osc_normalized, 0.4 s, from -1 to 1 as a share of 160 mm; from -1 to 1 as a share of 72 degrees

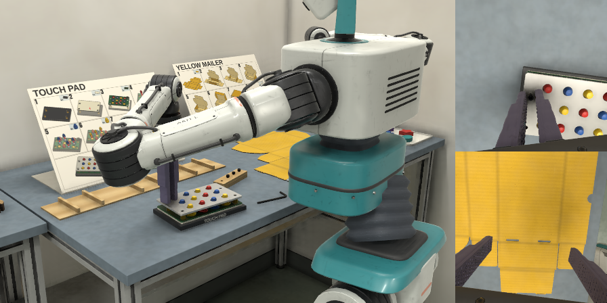R 332 -347 949, 0 0 -100, -97 23 0, 126. L 385 223 876, 0 0 -100, 5 -100 0, 15. Base. Camera -446 1027 1354, 60 -74 -30, -78 -63 0

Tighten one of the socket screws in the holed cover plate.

[0.000, 0.000, 0.000, 0.000, 0.000, 0.000, -0.96, 0.001, 0.000, -0.002, -0.001, -0.002, 0.660, 0.77, 0.000, 0.000, 0.000]
